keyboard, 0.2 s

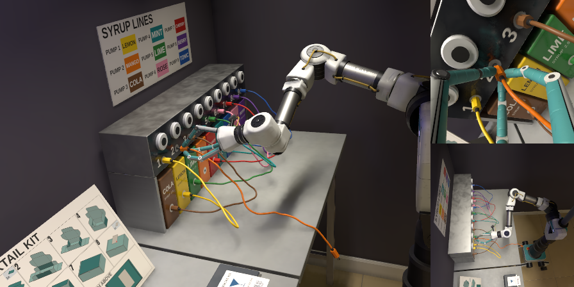R -152 565 1242, -86 34 39, 31 94 -14, 10, tips 0 -17 197, 8 5 198, -7 4 198. Base. Camera 1681, -4 41 91, 99 10 0

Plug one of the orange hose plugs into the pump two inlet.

> a3 w1 z15
